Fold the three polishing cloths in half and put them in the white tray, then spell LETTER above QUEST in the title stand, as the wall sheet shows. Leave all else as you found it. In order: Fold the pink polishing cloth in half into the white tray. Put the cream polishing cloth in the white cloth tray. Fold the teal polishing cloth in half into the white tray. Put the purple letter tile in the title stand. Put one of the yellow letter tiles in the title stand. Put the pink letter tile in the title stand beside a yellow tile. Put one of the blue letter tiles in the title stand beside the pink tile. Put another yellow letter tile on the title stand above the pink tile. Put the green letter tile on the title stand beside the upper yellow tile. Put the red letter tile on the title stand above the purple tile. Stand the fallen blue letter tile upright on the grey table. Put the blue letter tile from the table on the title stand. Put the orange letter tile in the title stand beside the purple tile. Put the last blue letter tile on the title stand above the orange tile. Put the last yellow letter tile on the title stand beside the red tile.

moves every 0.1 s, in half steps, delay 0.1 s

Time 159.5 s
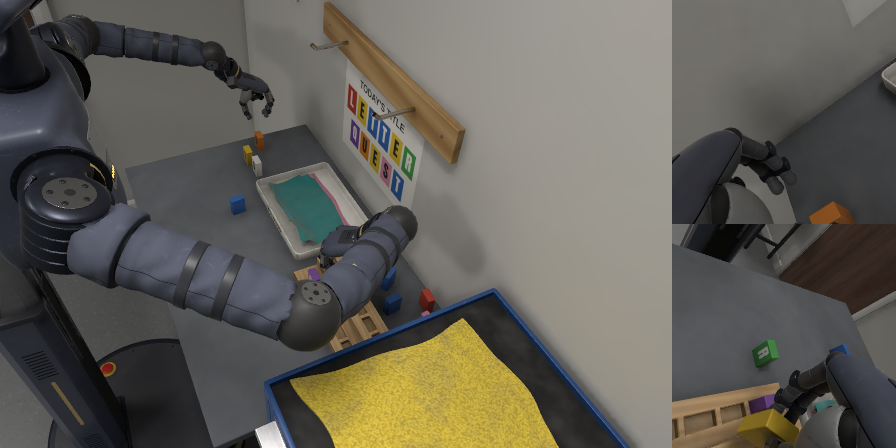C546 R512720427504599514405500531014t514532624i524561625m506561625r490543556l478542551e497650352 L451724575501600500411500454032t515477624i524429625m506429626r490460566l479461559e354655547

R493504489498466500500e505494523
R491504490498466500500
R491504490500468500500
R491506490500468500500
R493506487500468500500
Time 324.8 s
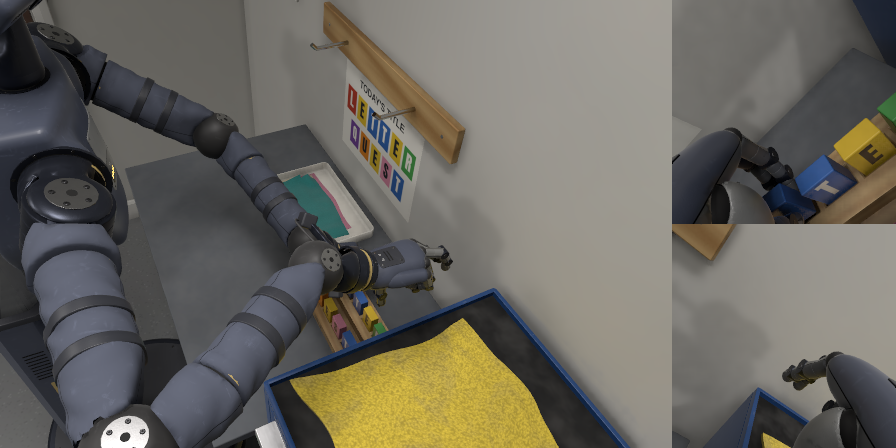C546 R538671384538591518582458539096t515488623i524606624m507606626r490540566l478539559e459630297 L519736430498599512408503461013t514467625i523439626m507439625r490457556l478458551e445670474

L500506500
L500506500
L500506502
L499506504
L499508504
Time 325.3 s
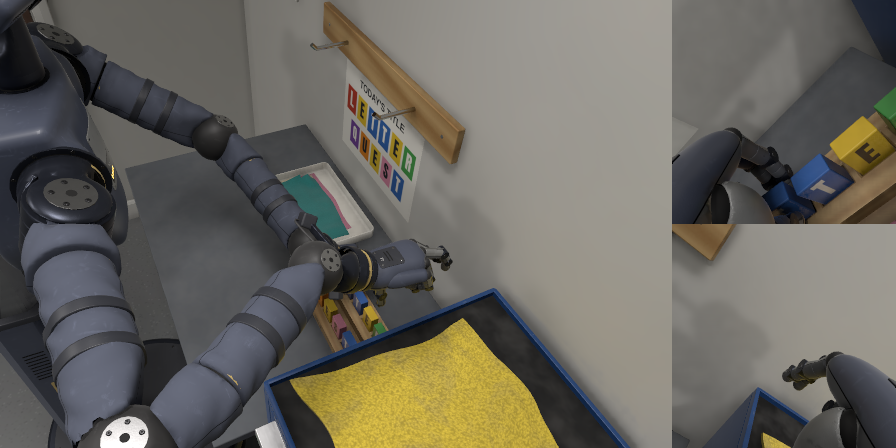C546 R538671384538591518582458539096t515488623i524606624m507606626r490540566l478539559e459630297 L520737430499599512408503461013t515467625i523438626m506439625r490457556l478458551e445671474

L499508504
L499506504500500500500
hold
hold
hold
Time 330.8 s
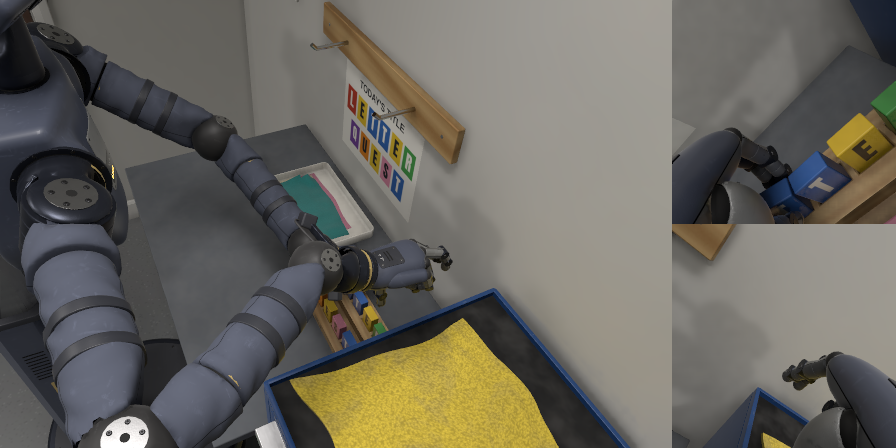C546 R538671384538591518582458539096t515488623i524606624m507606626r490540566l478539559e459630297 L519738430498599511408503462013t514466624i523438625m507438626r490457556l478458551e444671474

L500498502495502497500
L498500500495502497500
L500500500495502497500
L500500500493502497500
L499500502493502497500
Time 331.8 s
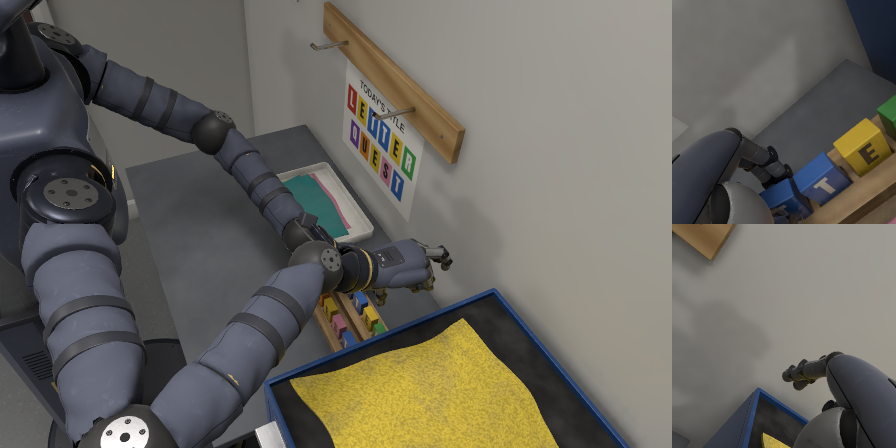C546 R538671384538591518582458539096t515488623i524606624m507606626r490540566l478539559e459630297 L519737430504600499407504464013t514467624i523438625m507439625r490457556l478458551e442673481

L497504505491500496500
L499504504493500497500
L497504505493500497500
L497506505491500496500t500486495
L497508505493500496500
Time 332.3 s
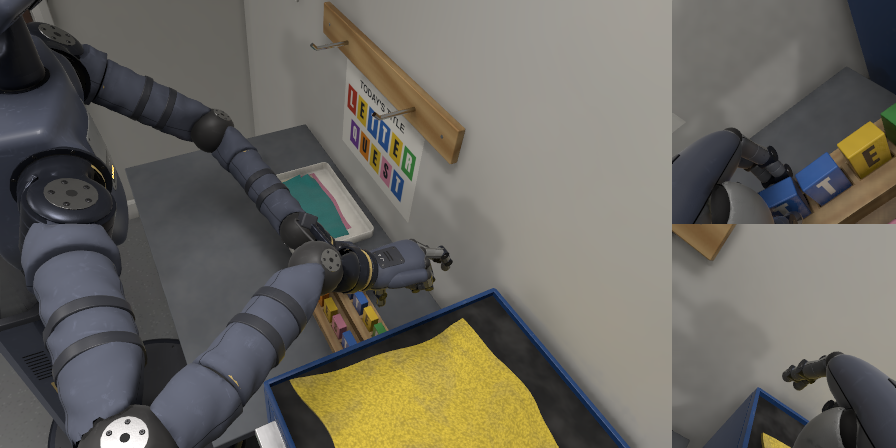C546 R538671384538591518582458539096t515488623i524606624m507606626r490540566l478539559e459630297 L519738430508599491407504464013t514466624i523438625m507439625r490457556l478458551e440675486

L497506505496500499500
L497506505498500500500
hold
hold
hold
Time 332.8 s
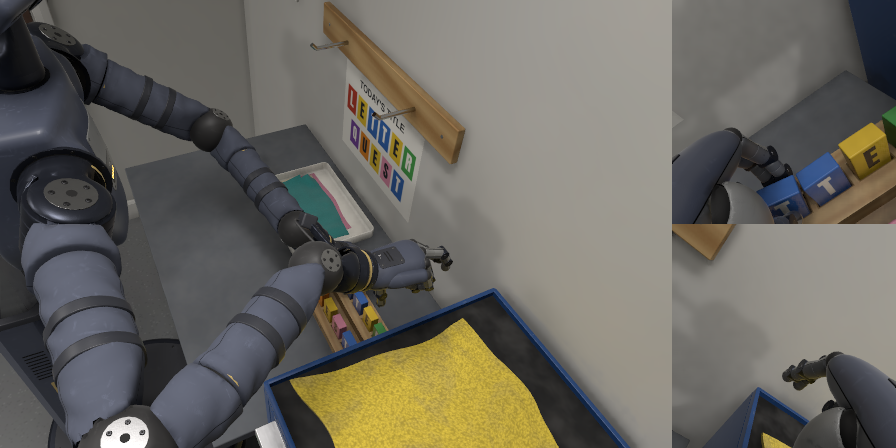C546 R538671384538591518582458539096t515488623i524606624m507606626r490540566l478539559e459630297 L519738430509599488407504464013t514466624i523438625m507438625r490457556l478458551e439676488

hold
hold
hold
hold
hold
hold
hold
Lt501486496m499509497
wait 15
L499502502
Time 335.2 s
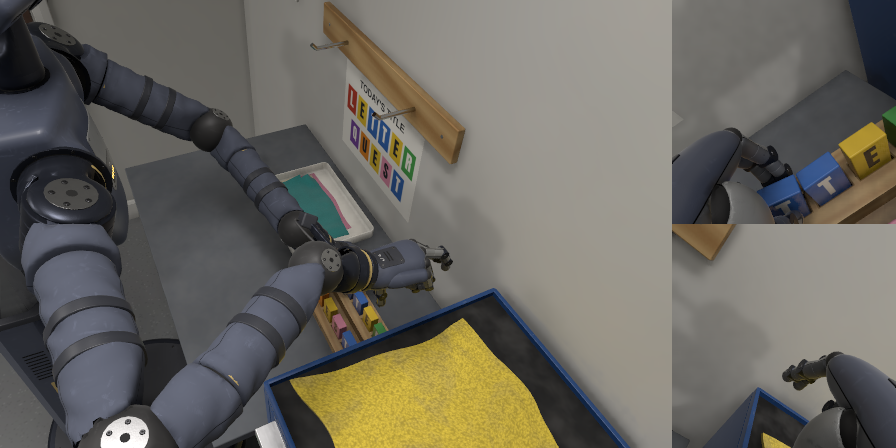C546 R538671384538591518582458539096t515488623i524606624m507606626r490540566l478539559e459630297 L519738430509599488407504464013t515466624i523438625m506438625r490457556l478458551e439676488

L499500502
L499500502500498500500
L499498502e504494501
L498498500496498499500
L498500500493498497500
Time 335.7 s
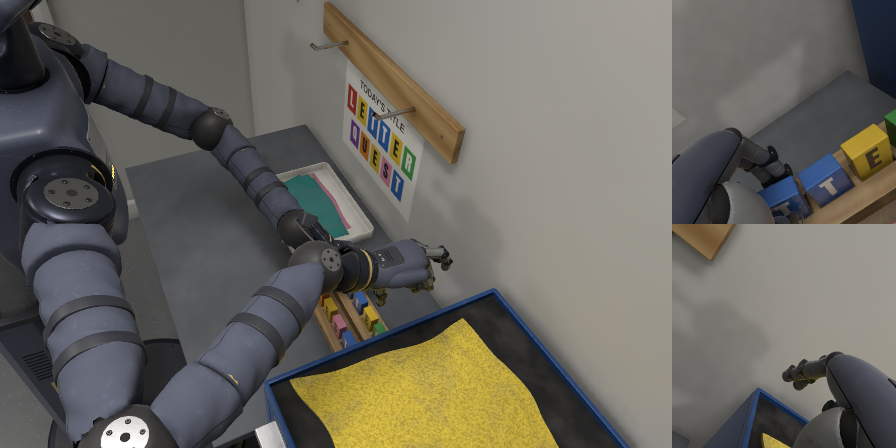C546 R538671384538591518582458539096t515488623i524606624m507606626r490540566l478539559e459630297 L519737430510599488407504463013t515466624i523438625m506438625r490457556l478458551e440676488

L499500502491498496500
L499500502490498494500
L499502502493498497500
hold
hold
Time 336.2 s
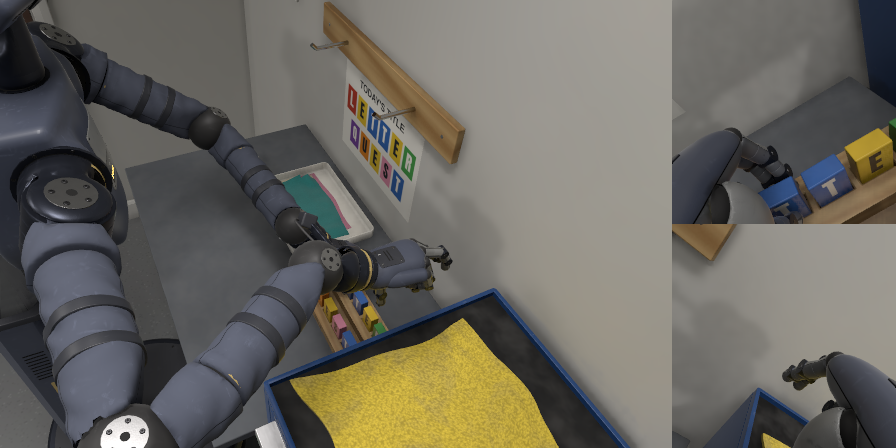C546 R538671384538591518582458539096t515488623i524606624m507606626r490540566l478539559e459630297 L519738431513597481408504460013t514466624i523438625m506439625r490457556l478458551e438677490

hold
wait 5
Lt501487496
Lt500494498i500503499m500504498
Lt500501500i500499500m500499500
Lt500501500i500498500m500498500
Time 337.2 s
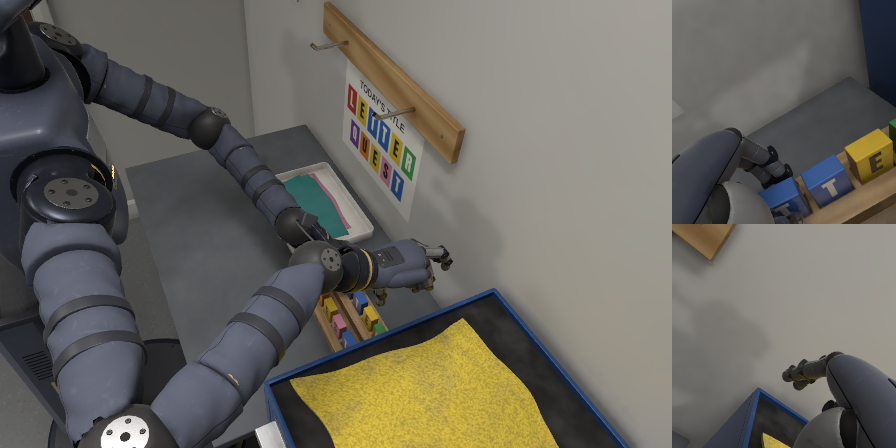C546 R538671384538591518582458539096t515488623i524606624m507606626r490540566l478539559e459630297 L519738430513597481408504460015t514468624i523438625m506438625r490457556l478458551e438677490

Lt500502500i500497500m500497500
Lt500503500i500496500m500496500
Lt500508500i500493500m500493500r500501502l500501502
Lt501507500i500496500m500495500r500501504l500501503
Lr500503505l501502506
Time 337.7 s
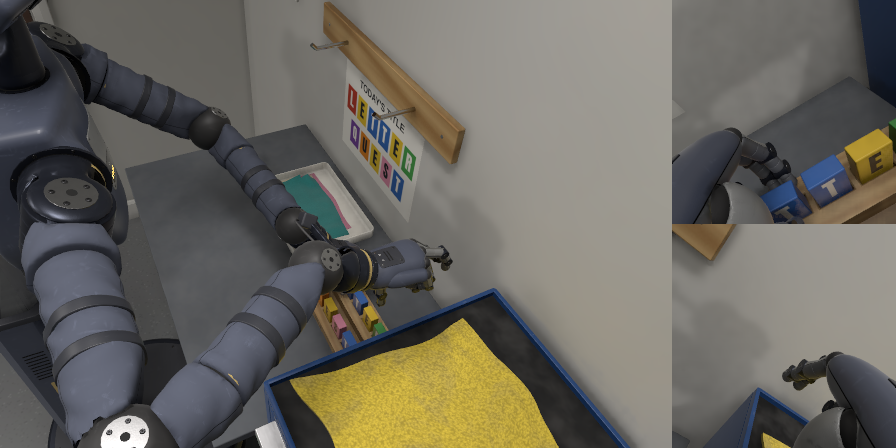C546 R538671384538591518582458539096t515488623i524606624m507606626r490540566l478539559e459630297 L519738430513597481408504461027t514473624i523431625m506432626r490458557l478458552e438677490

Lr500501506l500501503
Ll501502504
Lr500499503l501501503
Lr500500502l501501503
Lr500500502
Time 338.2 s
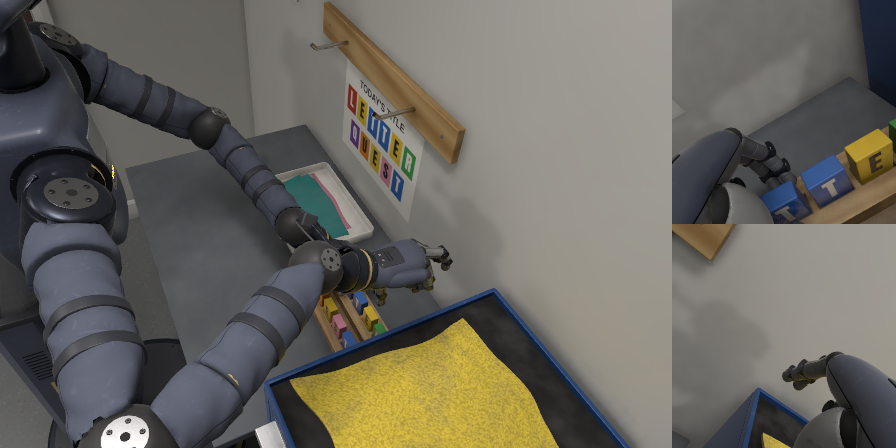C546 R538671384538591518582458539096t515488623i524606624m507606626r490540566l478539559e459630297 L519738430513597481408504460031t515476624i523431625m506430626r490459564l479461559e438677490

hold
L500494500r500500501
L500486500
L500476502
L499468502
L498462500
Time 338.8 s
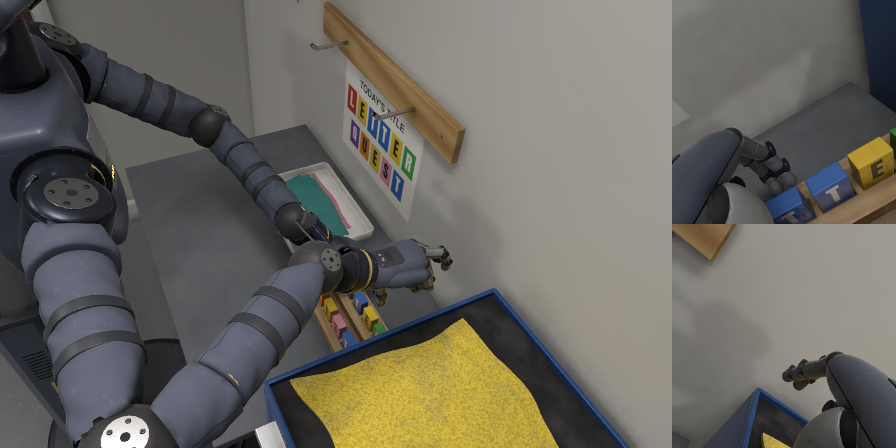C546 R538671384538591518582458539096t515488623i524606624m507606626r490540566l478539559e459630297 L519734431513597481408504460031t515476624i523431625m506430626r490460566l479461559e438676491

L500462500e509482510
L502466500e510482508
L501476498
L500488498
L500494500
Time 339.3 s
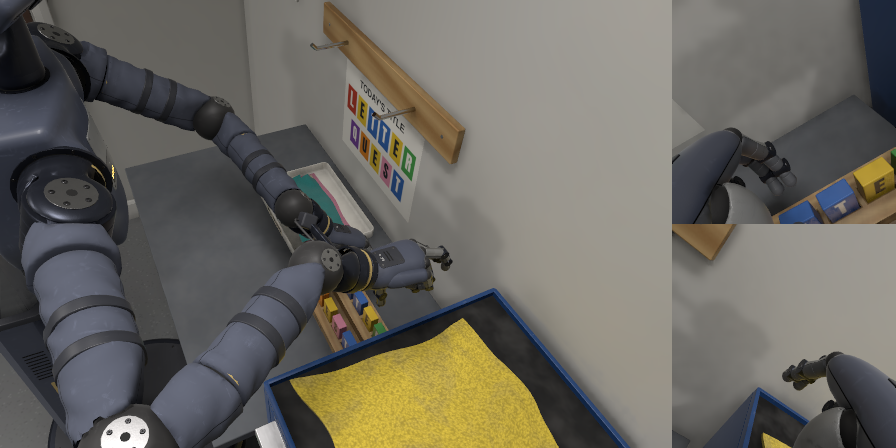C546 R538671384538591518582458539096t515488623i524606624m507606626r490540566l478539559e459630297 L519725430513597481408504460031t515476624i523431625m506430626r490460566l479461559e440673494

hold
hold
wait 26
L497500503
L486498518
L472496537502500500500
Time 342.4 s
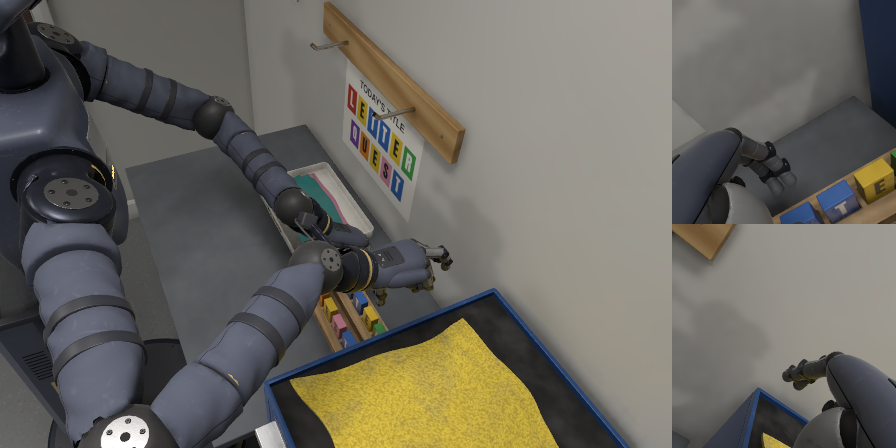C546 R538671384538591518582458539096t515488623i524606624m507606626r490540566l478539559e459630297 L519725431513597481408504461031t515476624i523431625m506430626r490460566l479461559e440673494

L458492559502500501500
L448492576503498503500e465494578
L443494583e458490584
L443496583503500503500i500499500e449492580
L445498583503500503500e446490574
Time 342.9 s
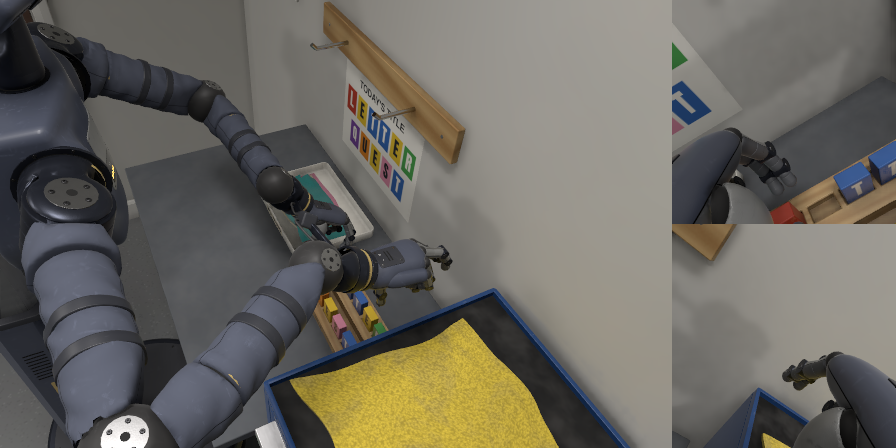C546 R538671384538591518582458539096t515488623i524606624m507606626r490540566l478539559e459630297 L507723447512598483409504460031t515476624i523431625m506430626r490460566l479461559e431672512

L447498582503500503500e445486570
L449500582503500503500e442484567
L452500583e438482562
L452502583502500501500e434480559
L452504585503498503500e433476555
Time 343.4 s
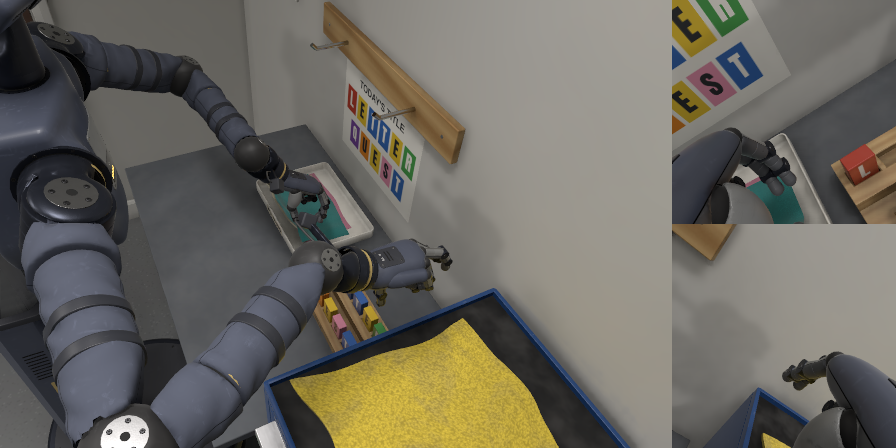C546 R538671384538591518582458539096t515488623i524606624m507606626r490540566l478539559e459630297 L492723471510598486408503460031t515476624i523430625m506430626r490460566l479461559e415669531

L451504588503498503500e428472552
L451504588502500501500e423468549
L450506586502500501500
L452506585503500503500
L454506585503500503500
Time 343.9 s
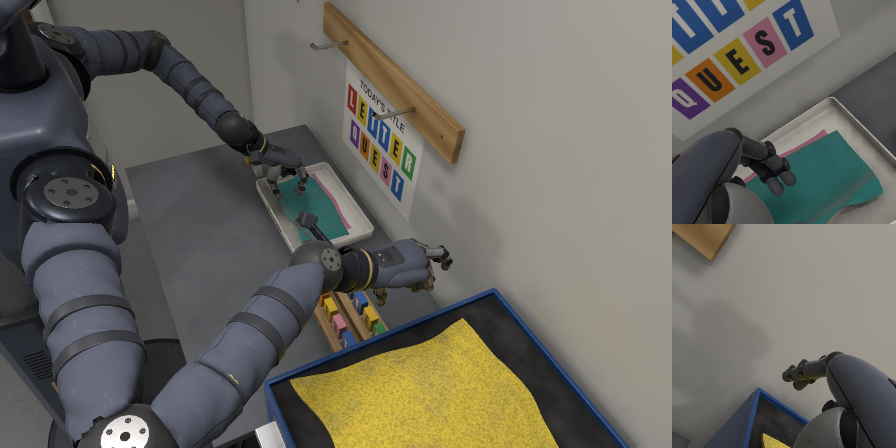C546 R538671384538591518582458539096t515488623i524606624m507606626r490540566l478539559e459630297 L479724495508599488409503459031t515476624i523430625m506430626r490460566l479461559e394661545

L455504587502500501500
L455502589502498501500e429456523
L455502589503498503500
L457502588
L455502587502500501500
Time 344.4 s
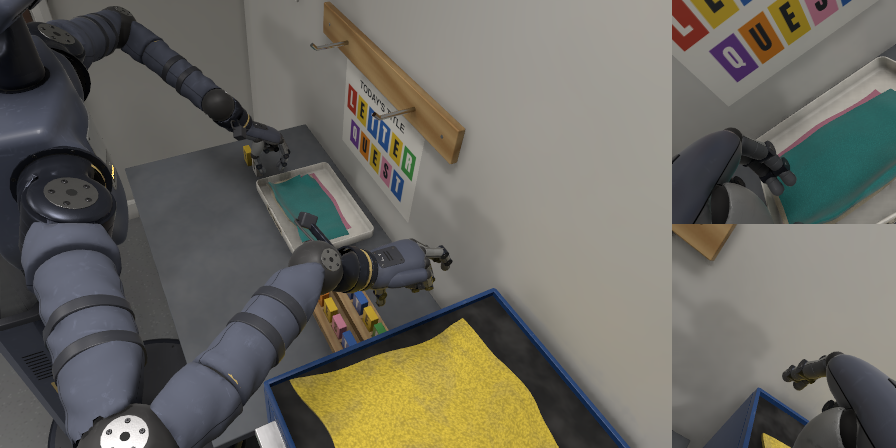C546 R538671384538591518582458539096t515488623i524606624m507606626r490540566l478539559e459630297 L466725519506599491409502459031t515476624i523430625m506430626r490460566l479461559e374650552

L451498588505500503500
L449494588
L451496588502498501500
L454502585502498501500
L458518574
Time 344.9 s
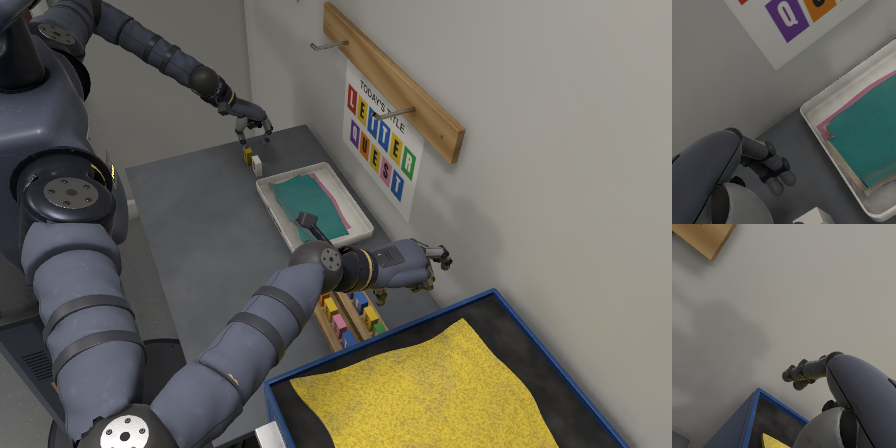C546 R538671384538591518582458539096t515488623i524606624m507606626r490540566l478539559e459630297 L452725544504600494409501458031t515476624i523430625m506430626r490460566l479461559e357640552

L465532560502500501500
L481540533
L496542509
L501526498
L500508498
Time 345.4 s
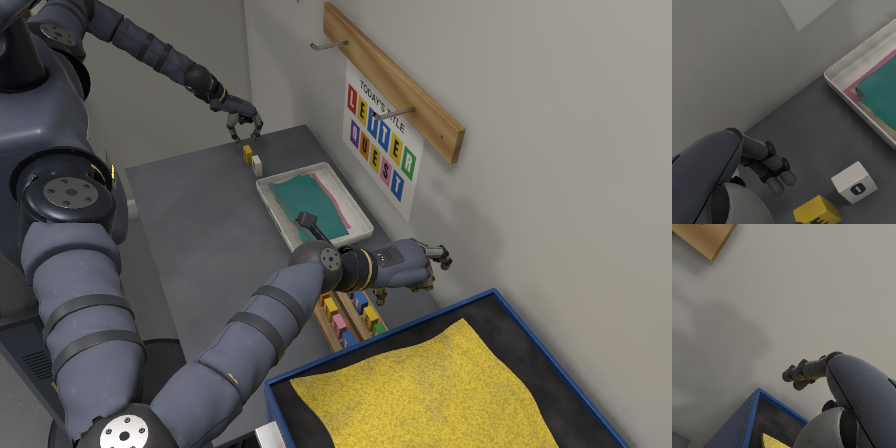C546 R538671384538591518582458539096t515488623i524606624m507606626r490540566l478539559e459630297 L445733557503600495409501458031t515476624i523430625m506430626r490460566l479461559e355640552

hold
hold
hold
hold
hold
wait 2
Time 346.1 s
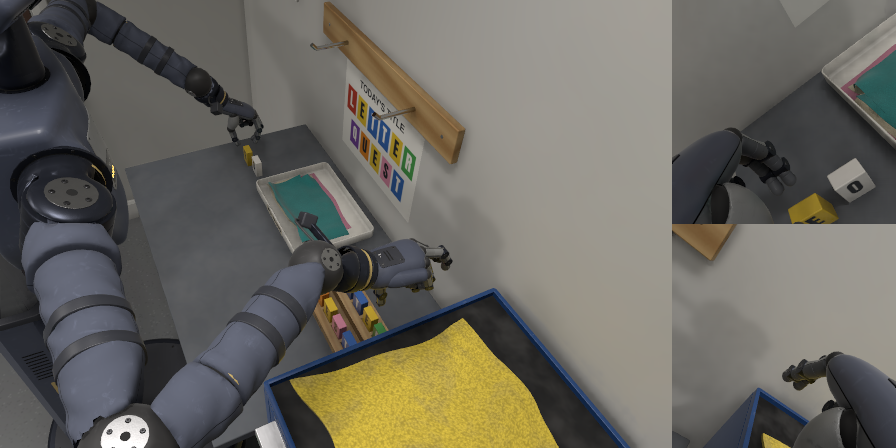C546 R538671384538591518582458539096t515488623i524606624m507606626r490540566l478539559e459630297 L445734556503600495409501458031t515476624i523430625m506430626r490460566l479461559e355641551

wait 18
L500502500
L502510500
L503522497500502500500
L503534497
L502540500e521516501
L502534500
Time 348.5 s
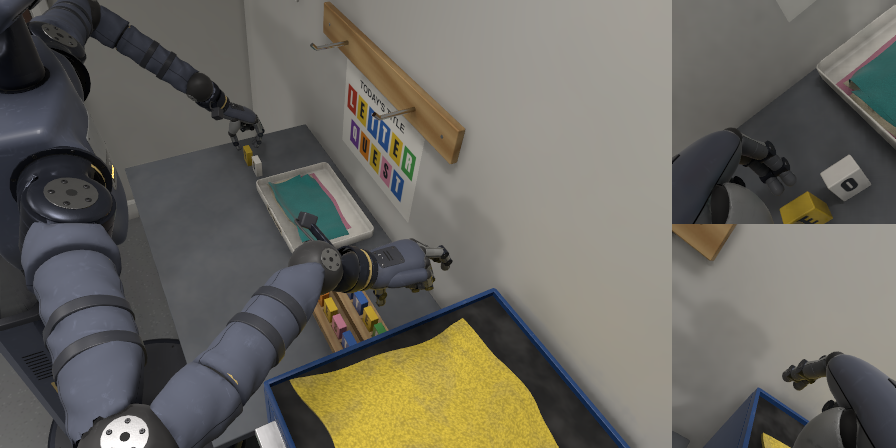C546 R538671384538591518582458539096t515488623i524606624m507606626r490540566l478539559e459630297 L445739556503600495409501459031t515476624i523430625m506430626r490460566l479461559e357643552

L500522500
L498512500
L500502500
hold
hold
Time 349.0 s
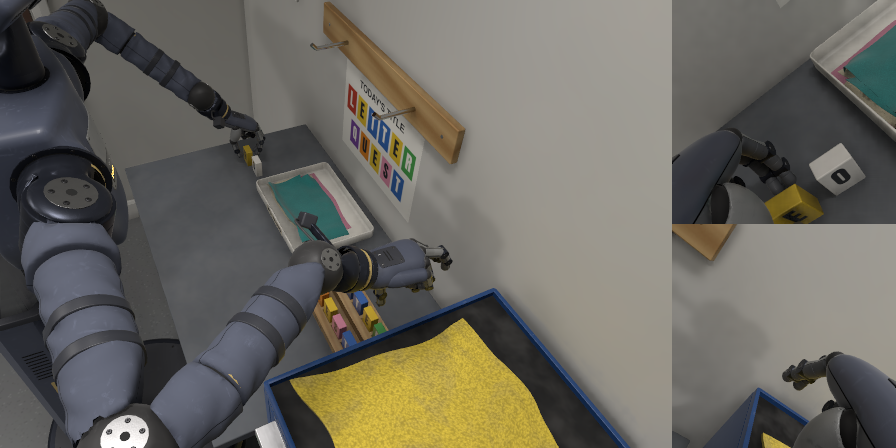C546 R538671384538591518582458539096t515488623i524606624m507606626r490540566l478539559e459630297 L446744556503600495409501459031t515476624i523430625m506430626r490460566l479461559e360646552

hold
Lt500498500i500501500m500502500
Lt500495500i500504500m500506500
hold
Lt500496500i500504500m500506500
Lt500496500i500504500m500506500
Lt500496500i500504500m500506500
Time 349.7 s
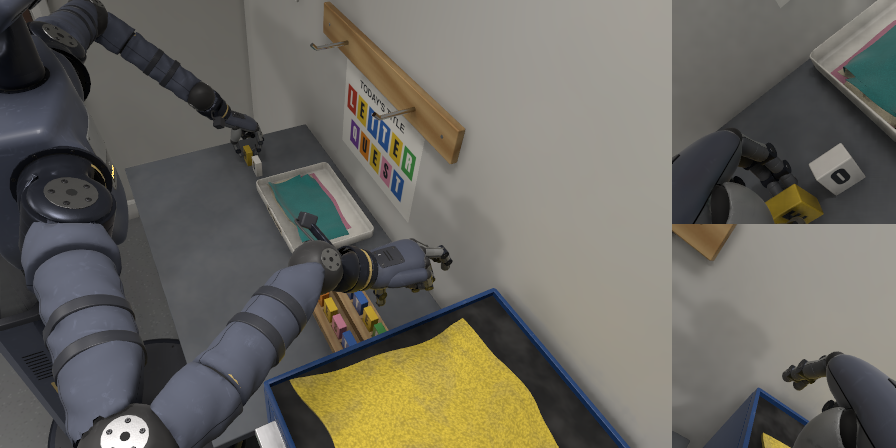C546 R538671384538591518582458539096t515488623i524606624m507606626r490540566l478539559e459630297 L446744556503600495409501459022t515472624i523434625m506436626r490460566l479461559e360646552

Lt500496500i500504500m500506499
Lt500501500i500504500m500501499
Li500504500m500500499
Li500505500
Lt500497500i501500500m500501500
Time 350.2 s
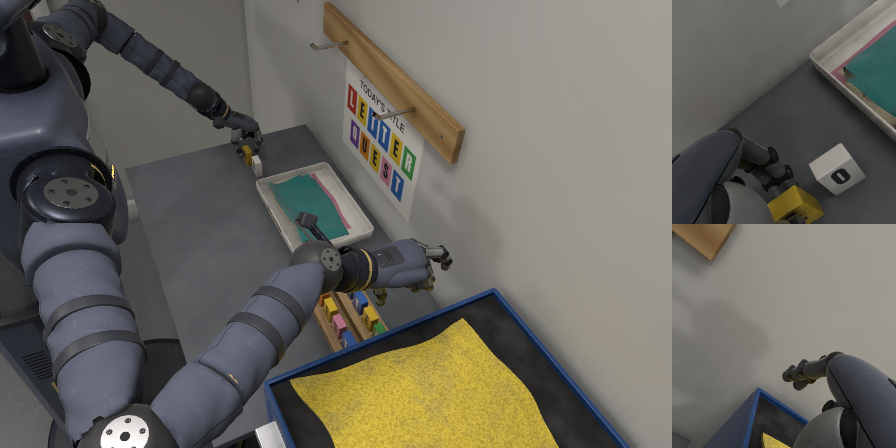C546 R538671384538591518582458539096t515488623i524606624m507606626r490540566l478539559e459630297 L446744556503600495409501459017t515471625i523439625m507440625r490460566l479461559e360646552

Lt501490498i500501499m500504499r500500499l500500499
Lt501485496i499504498m499506498r500500497l500500497
Lt501484495i498507498m499508497l501500497
Lt501486496r500500497
Lt501486496i499508498r500500497l501499498
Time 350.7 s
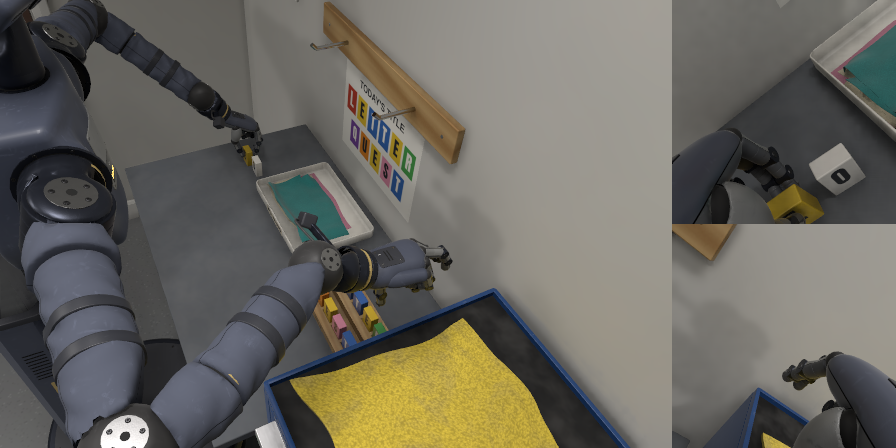C546 R538671384538591518582458539096t515488623i524606624m507606626r490540566l478539559e459630297 L446744556503600495409501459014t515468624i524439625m506440626r490460563l479461557e360646552

Li499508497l501500498
Lr500500497l500500498
Lr500500497l500500498
hold
Li499507498r500499498l500499498
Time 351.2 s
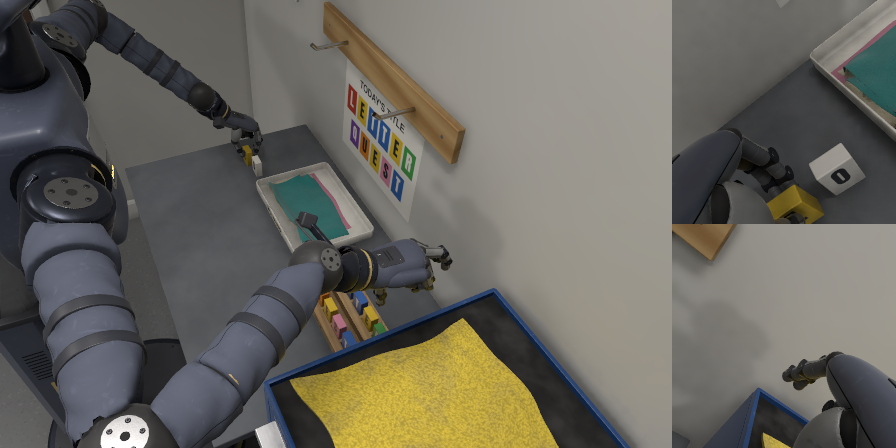C546 R538671384538591518582458539096t515488623i524606624m507606626r490540566l478539559e459630297 L446744556503600495409501459013t515469624i523440625m506441626r490460559l479461554e360646552

hold
hold
Lr499499498l500499499
hold
hold
Lr500498499l500499499
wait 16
L500494500
L500490502
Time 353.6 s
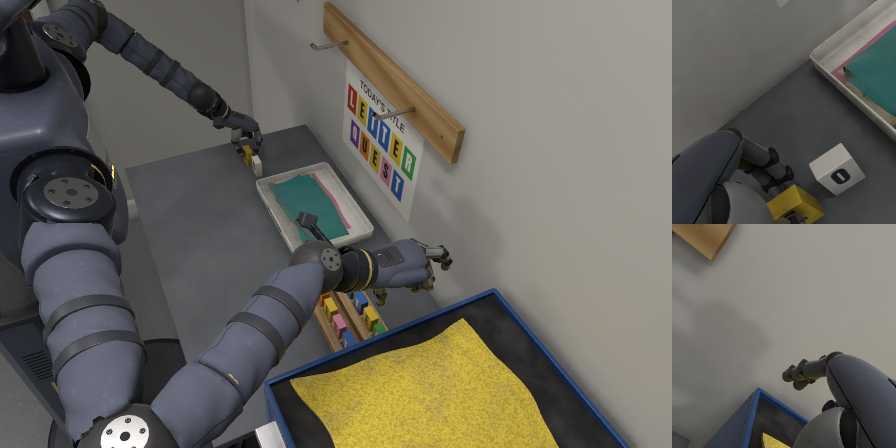C546 R538671384538591518582458539096t515488623i524606624m507606626r490540566l478539559e459630297 L446744556503600495409501459013t515469624i524440625m506441626r490457556l478458550e360646552

L499484502
L500478500
L500466500
L500454498
L498438492t500486496m500508496
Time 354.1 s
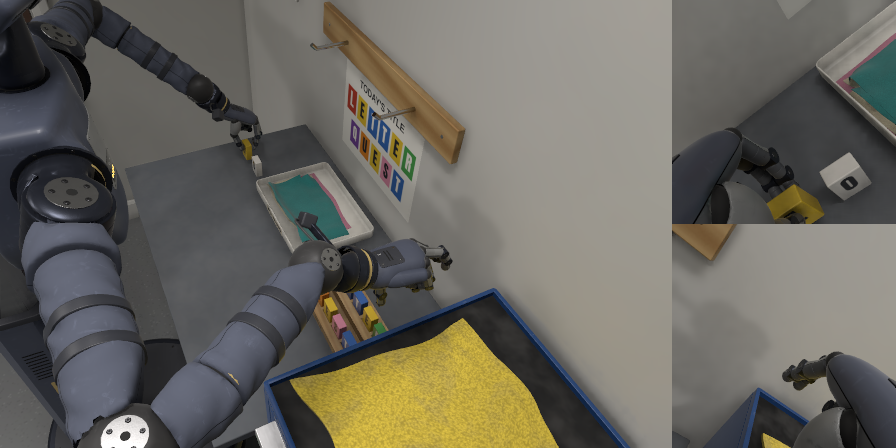C546 R538671384538591518582458539096t515488623i524606624m507606626r490540566l478539559e459630297 L445737556503600495409501459013t515469624i524440625m506441626r490457556l478458550e358643552

L498430482
L508444463
L518466444
L527482432
L532490425
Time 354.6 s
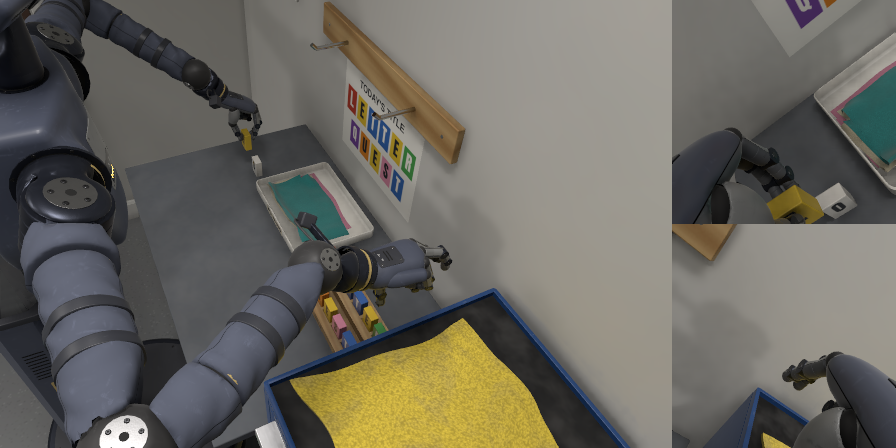C546 R538671384538591518582458539096t515488623i524606624m507606626r490540566l478539559e459630297 L448723547503600496409501459013t515469624i524441625m507441625r490457556l478458550e353637552

L534494418
L536496416e552528504
L536500416e558530503
L534500416e559534498
L534502416e564540493
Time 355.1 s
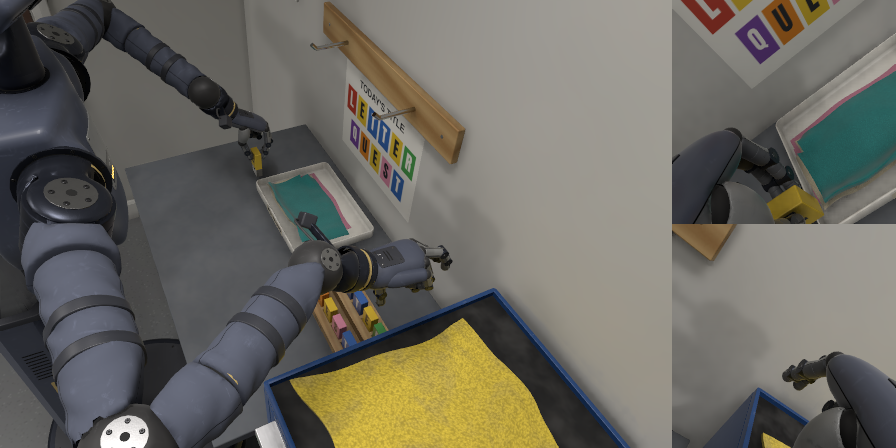C546 R538671384538591518582458539096t515488623i524606624m507606626r490540566l478539559e459630297 L458722521503600495409501459013t515469624i524441625m507441625r490457556l478458550e369647552

L536500416e568538492
L534494416
L534490418
L533492420
L533494422
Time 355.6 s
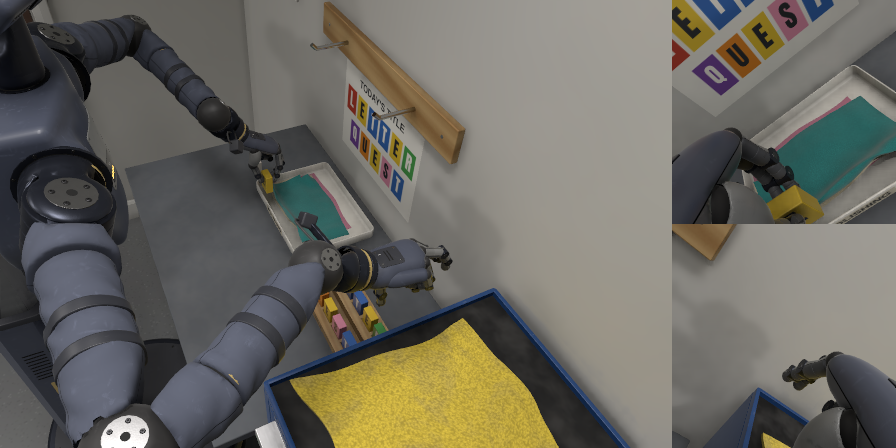C546 R538671384538591518582458539096t515488623i524606624m507606626r490540566l478539559e459630297 L467721501503600495409501459013t515469624i524441625m507441625r490457556l478458550e384655549

L538496423500500498500e577530468
L541496423e579526461
L544496424e580526455
L546496425e576526449
L550496425e575522443
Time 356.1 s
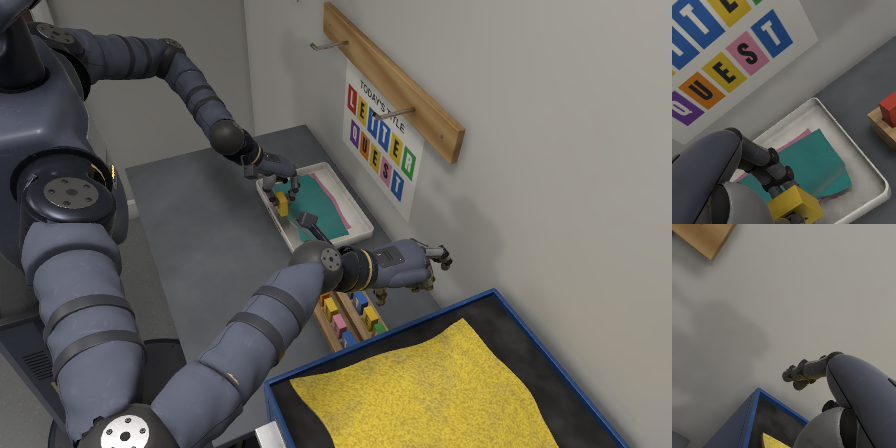C546 R538671384538591518582458539096t515488623i524606624m507606626r490540566l478539559e459630297 L478720479504600495409502459013t515469624i524441625m507441625r490457556l478458550e406664539

L552494422e576516437
L547494419
L543494420
L541496423
L542498424e553504430
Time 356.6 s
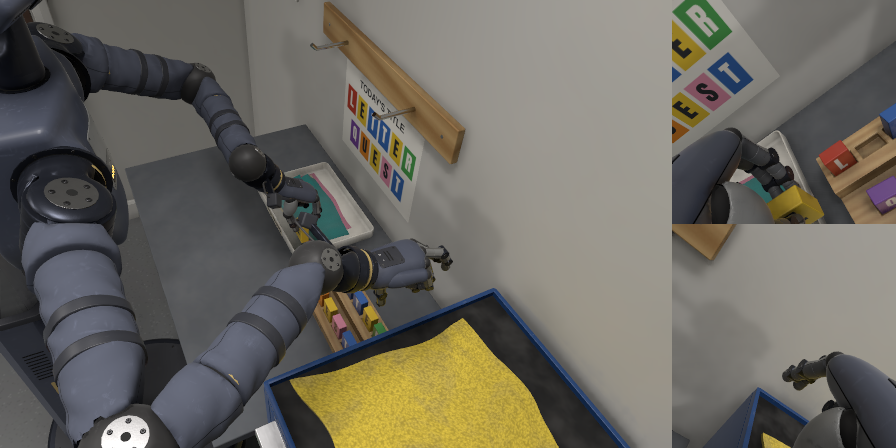C546 R538671384538591518582458539096t515488623i524606624m507606626r490540566l478539559e459630297 L492719457504600495409501459013t515469624i524441625m507441625r490457556l478458550e425669522

L550498433501500498500e550498433
L561500443e544496434
L567506460e536494442
L568514476
L554532494
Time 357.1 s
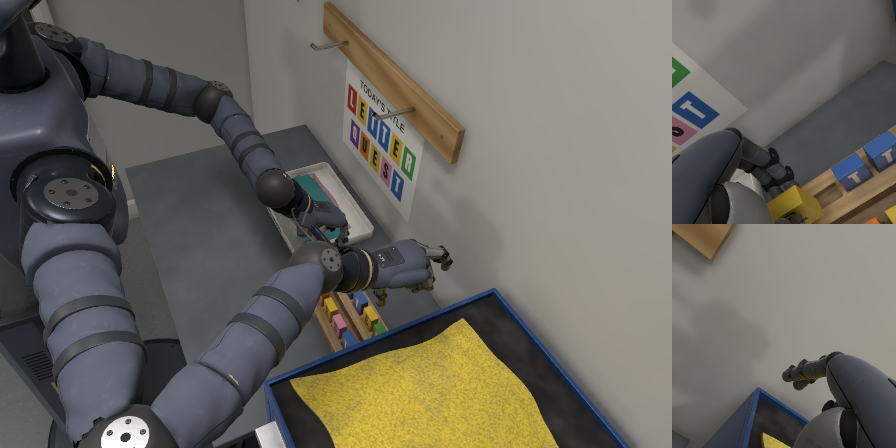C546 R538671384538591518582458539096t515488623i524606624m507606626r490540566l478539559e459630297 L508720442504600496409502459013t515469625i524441625m507441625r490457556l478458550e438669503

L534550506
L514552507
L501542504
L499522502
L498508500
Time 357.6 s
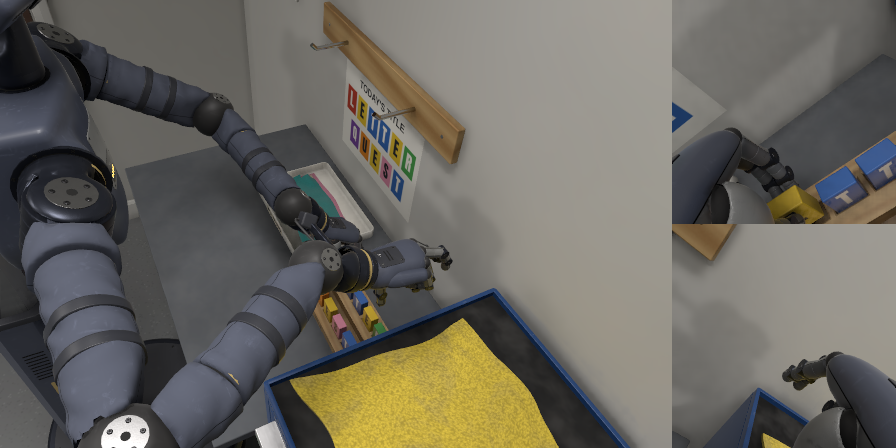C546 R538671384538591518582458539096t515488623i524606624m507606626r490540566l478539559e459630297 L514731442504600496409502459013t515469625i524441625m507441625r490457556l478458550e439672496

hold
Lt502486496
hold
hold
hold
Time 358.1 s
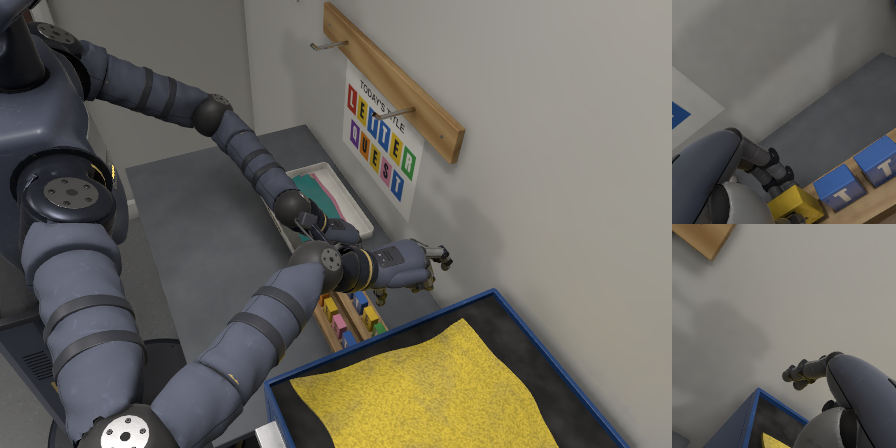C546 R538671384538591518582458539096t515488623i524606624m507606626r490540566l478539559e459630297 L514731442505600496409503459013t515469625i524441625m507441625r490457556l478458550e439673496

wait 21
L500502502
L502504501500502500500
L501506504
L501506504
hold
hold
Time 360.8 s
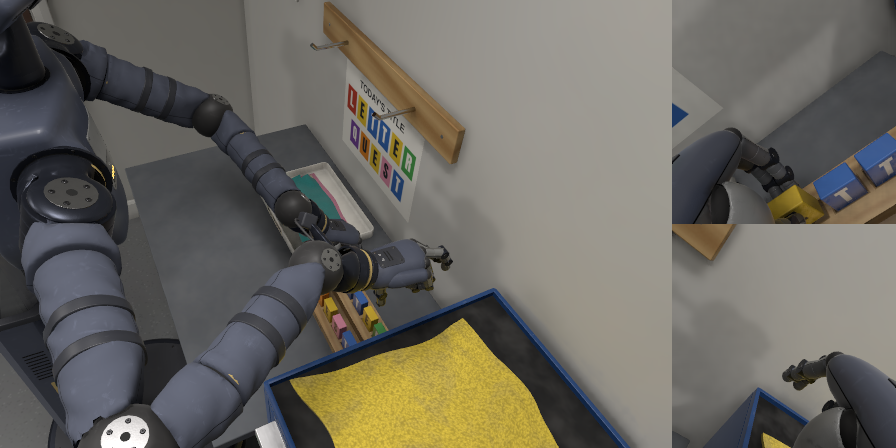C546 R538671384538591518582458539096t515488623i524606624m507606626r490540566l478539559e459630297 L515733442505600496409503460013t516469625i524441625m507441625r490457556l478458550e438673497

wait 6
Lt500486496i499508497
hold
hold
hold
hold
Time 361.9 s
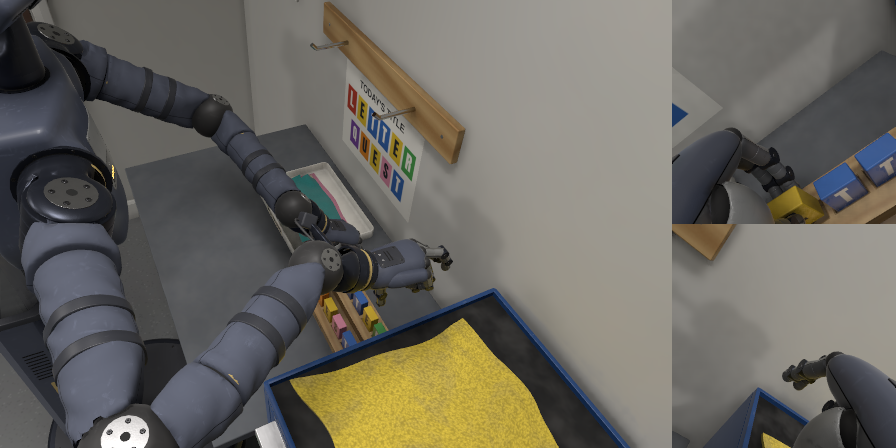C546 R538671384538591518582458539096t515488623i524606624m507606626r490540566l478539559e459630297 L515733442505600496409503459013t515469625i524441625m507441625r490457556l478458550e438673497

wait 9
Lt502485496i498507498
hold
hold
hold
L498500500
hold
L498502500
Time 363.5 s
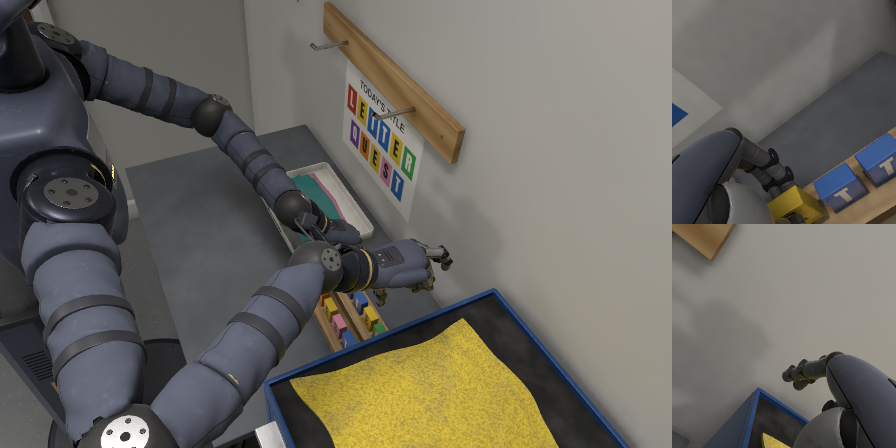C546 R538671384538591518582458539096t515488623i524606624m507606626r490540566l478539559e459630297 L514733442505600496409503459013t515469625i523441625m507441625r490457556l478458550e438673497

L498504500
L500504500
L500506500
hold
hold
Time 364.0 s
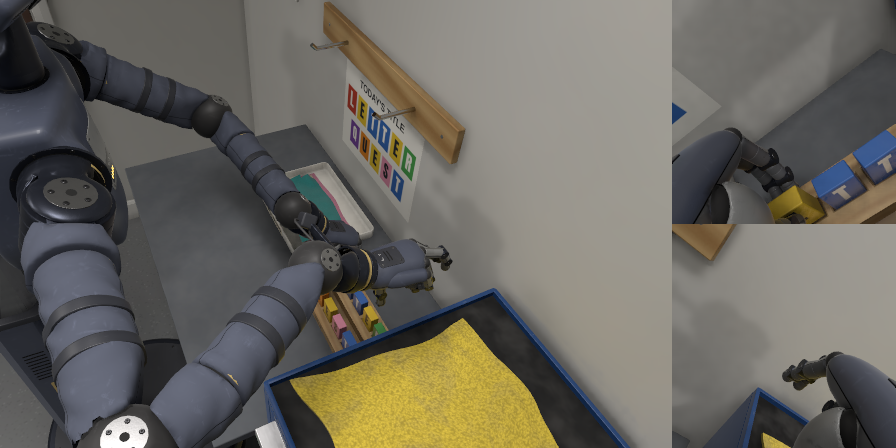C546 R538671384538591518582458539096t515488623i524606624m507606626r490540566l478539559e459630297 L514734442505600496409503459013t515469625i523441625m507441625r490457556l478458550e438674496

hold
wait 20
Lt500485495m499506497
hold
hold
hold
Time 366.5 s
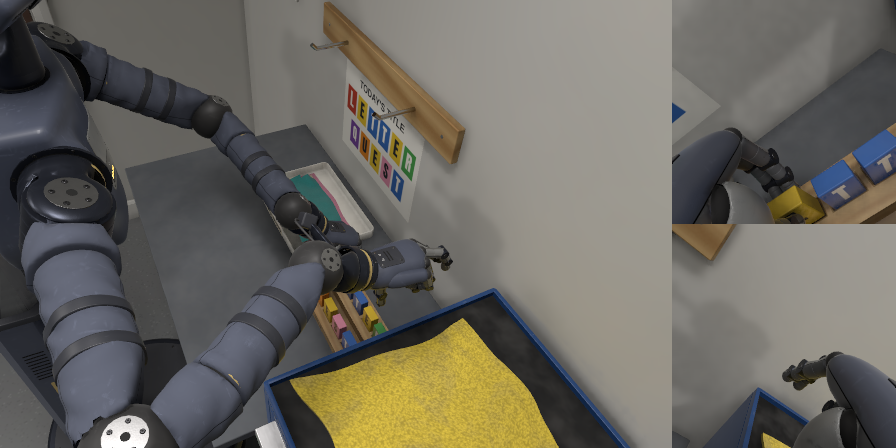C546 R538671384538591518582458539096t515488623i524606624m507606626r490540566l478539559e459630297 L514734442505600496409503459013t515469624i523441625m506441625r490457556l478458550e438674496

L500502500
L500504502e502496501
L500506502e502496501
L500506502
L500508500
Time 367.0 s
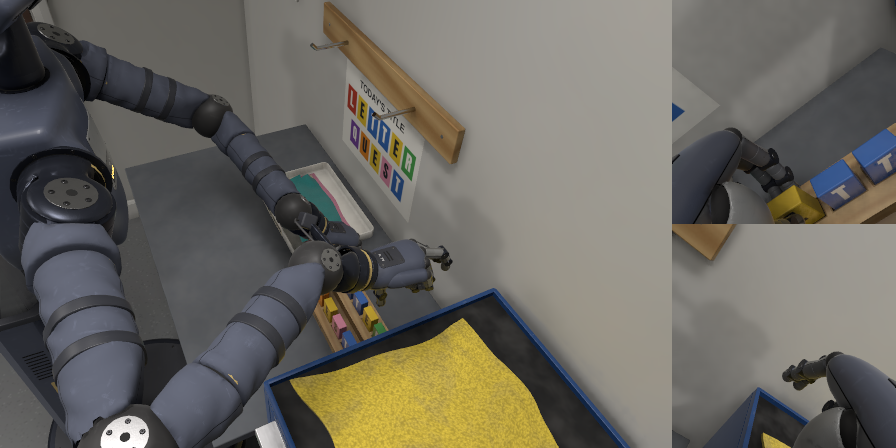C546 R538671384538591518582458539096t515488623i524606624m507606626r490540566l478539559e459630297 L515735442505600496409503459013t515469624i523441625m506441625r490457556l478458550e439673496

L500508500
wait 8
Lt501487497i499507498m500506498
Lt500494499i500503499m500503499
Lt500501500i500499500m500499500
Lt500502500i500498500m500498500
Lt500503500i500497500m500497500
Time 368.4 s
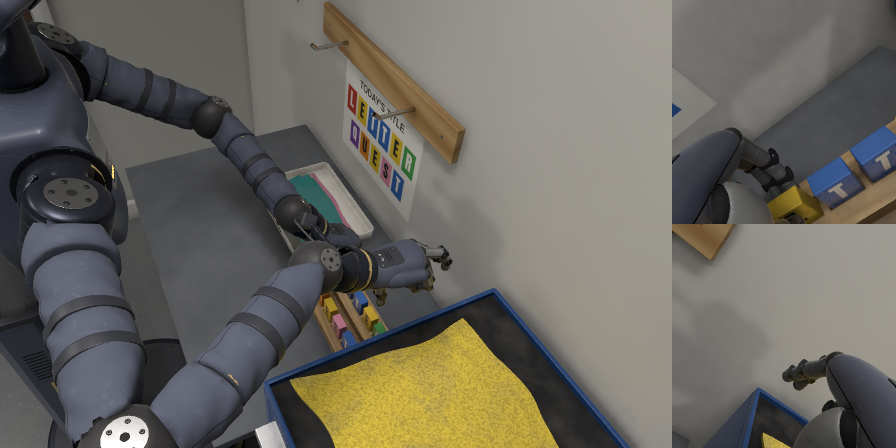C546 R538671384538591518582458539096t515488623i524606624m507606626r490540566l478539559e459630297 L515736442505600496409503459015t515470625i523440625m506441625r490457556l478458550e438674496

Lt500503500i500496500m500496500
Lt500506500i500492500m500492500r500501502l500501501
Lt500504500i500493500m500493500r500502506l501502505
Lm500495500r500502504l500502504
Lr500503504l501502506
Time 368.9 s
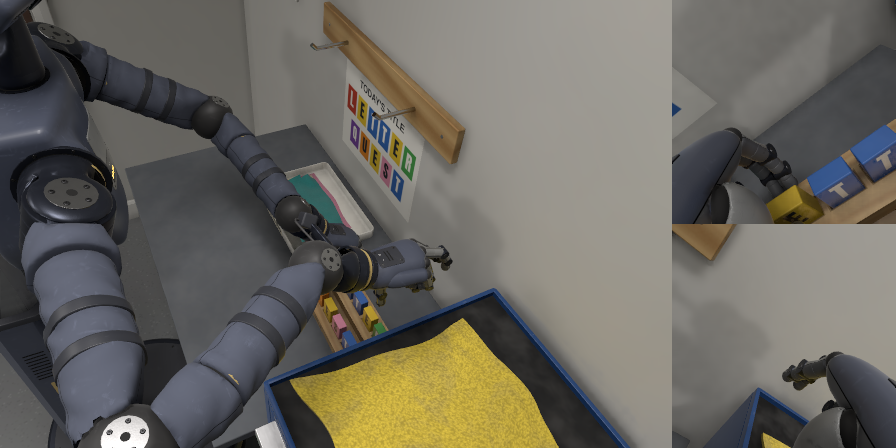C546 R538671384538591518582458539096t515488623i524606624m507606626r490540566l478539559e459630297 L515736442505600496409503459029t515476625i523432625m506433625r490458558l478459552e438674496

Lm500499500r500502504
Ll501500504
Ll500500502
L500494500t501499500r500500502
L502486500l500500501
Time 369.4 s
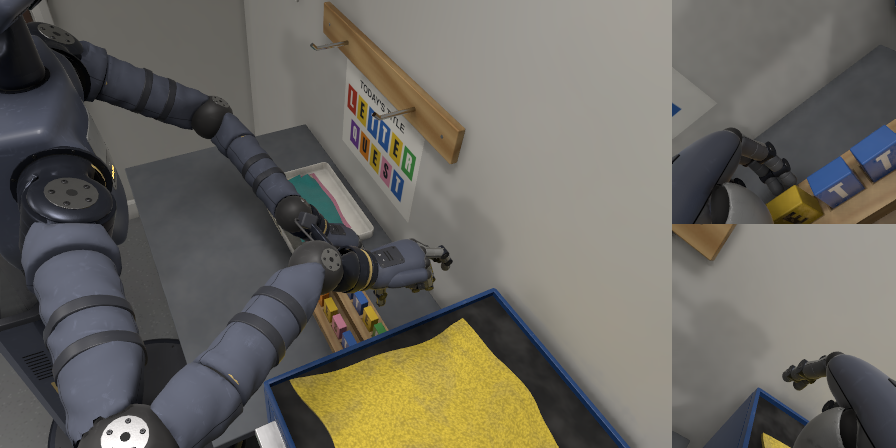C546 R538671384538591518582458539096t515488623i524606624m507606626r490540566l478539559e459630297 L515736442505600496409503459032t514477625i523431625m506430625r490461564l479461559e438674496

L502476500r500499501
L500466500r500499501
L498462500
L498462500
L500468500
